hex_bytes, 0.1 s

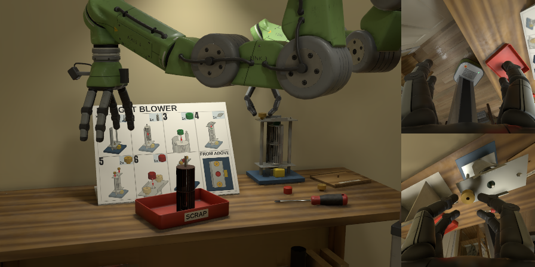R 200 215 1591, -2 99 -15, 99 0 -12, 35, tips 18 -25 147, 18 25 146, -18 25 146, -18 -25 147. L -201 185 1074, 0 100 0, 30 0 95, 126, tips 18 74 147, 18 -74 147, -18 -74 147, -18 74 147. Base. Camera 1298, 0 18 98, 100 0 0

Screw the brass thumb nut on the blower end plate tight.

80982D81179C806561B94800800800800800800800800800800800800800800800800800800000800800800800800800800800800800800800800800800
